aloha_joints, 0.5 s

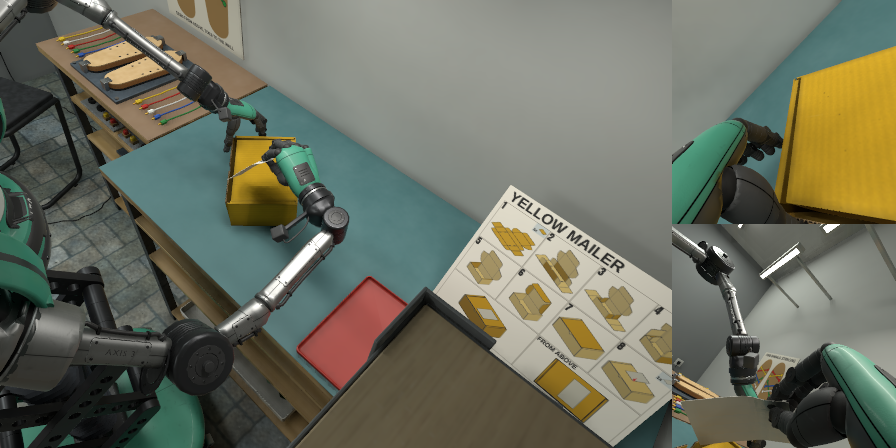R joints 51 19 -34 66 133 -71 -84, 543 23 198, -4 88 -47, -1 47 88, 0, tips 16 39 124, 24 48 124, 4 51 125, -13 48 122, -28 49 109. L joints -54 139 33 99 64 -35 79, 578 246 64, -1 0 -100, -100 -8 1, 93, tips 15 7 125, 21 -101 126, 4 -101 125, -12 -101 122, -28 -98 105. Torso joints 273. Base. Camera 242 -609 826, 40 50 -76, 84 -53 10
[-0.948, 2.421, 0.575, 1.731, 1.118, -0.603, 1.381, 0.96, 0.015, 0.007, 0.125, 0.021, -0.101, 0.126, 0.004, -0.101, 0.125, -0.012, -0.101, 0.122, -0.028, -0.098, 0.105, 0.887, 0.327, -0.600, 1.147, 2.326, -1.231, -1.462, 0.00, 0.016, 0.039, 0.124, 0.024, 0.048, 0.124, 0.004, 0.051, 0.125, -0.013, 0.048, 0.122, -0.028, 0.049, 0.109, 0.273, 0.000, 0.000, 0.000]

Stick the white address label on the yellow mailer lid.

[-0.955, 2.424, 0.579, 1.721, 1.116, -0.592, 1.373, 0.98, 0.015, 0.008, 0.125, 0.021, -0.101, 0.126, 0.004, -0.101, 0.125, -0.012, -0.101, 0.122, -0.028, -0.101, 0.104, 0.887, 0.326, -0.600, 1.145, 2.326, -1.232, -1.463, 0.00, 0.017, 0.056, 0.117, 0.020, 0.038, 0.119, 0.004, 0.045, 0.122, -0.013, 0.048, 0.122, -0.028, 0.049, 0.109, 0.273, 0.000, 0.000, 0.000]
